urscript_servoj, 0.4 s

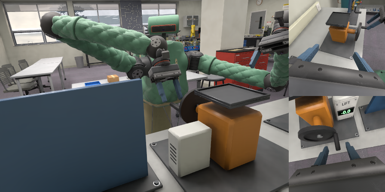R joints -27 125 36 127 -95 56 66, 698 -309 1018, 56 0 -83, 0 -100 0, 55. L joints 75 27 -42 99 -95 78 -25, 829 -4 1131, 30 -75 -59, -95 -16 -27, 110. Torso joints 481. Camera 1243 -622 1242, -89 33 -32, 37 93 -6
servoj([-0.4713, 2.1875, 0.6268, 2.2152, -1.6552, 0.9849, 1.1477]) # right
rq_move(128) # right
servoj([1.3078, 0.4783, -0.7265, 1.7363, -1.6553, 1.3641, -0.4284]) # left
rq_move(0) # left
set_torso([0.481])

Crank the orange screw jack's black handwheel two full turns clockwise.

servoj([-0.5457, 2.2059, 0.6204, 2.1856, -1.7169, 0.9392, 1.1737]) # right
rq_move(184) # right
servoj([1.3084, 0.4790, -0.7258, 1.7383, -1.6550, 1.3645, -0.4270]) # left
